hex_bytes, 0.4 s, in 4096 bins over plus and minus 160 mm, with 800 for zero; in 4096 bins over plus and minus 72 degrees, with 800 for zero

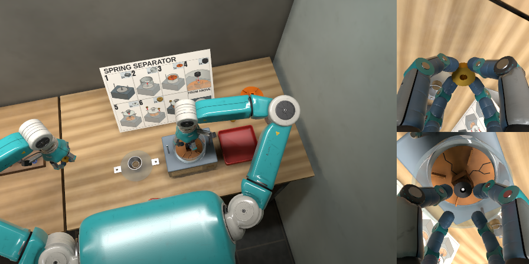R -45 1075 439, 0 100 -1, -89 -1 -46, 35, tips 0 -24 123, 25 0 123, 0 24 123, -24 0 123. L -471 1046 359, 0 100 0, -99 0 17, 20, tips 0 16 122, 16 0 122, 0 -17 122, -18 0 122. Base. Camera 1246, -1 92 40, 100 1 0

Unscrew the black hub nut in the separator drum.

80180485B800800800B7F800800800800800800800800800800800800800800800800800800F52800800800800800800800800800800800800800800800
